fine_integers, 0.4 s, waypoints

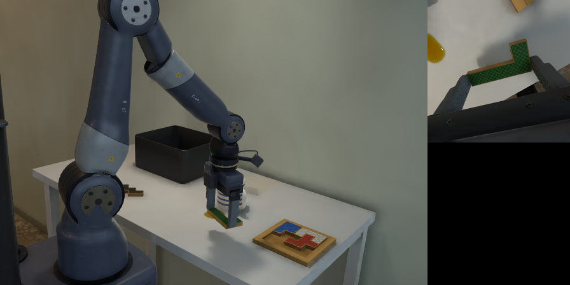R 353 -109 72, 1 1 -100, -34 -94 -1, 95. Base. Camera -378 -680 534, 74 61 -29, 65 -76 5
35346,-10854,7159,-30860,5449,-123,9451,0,0,0

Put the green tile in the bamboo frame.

40400,-22667,6428,-31375,2107,-64,9094,1,8,6
